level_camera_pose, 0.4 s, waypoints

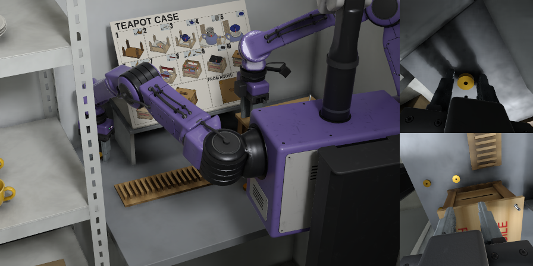R 142 914 1496, 0 100 0, -41 0 91, 40. L -297 1120 1614, 0 100 0, 94 0 -35, 40. Base. Camera 1133, 0 54 84, 100 -1 0
R536728624500600500459500591040 L426780654500600500594500465040 B500500500

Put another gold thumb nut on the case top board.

L426780653500600500594500465000
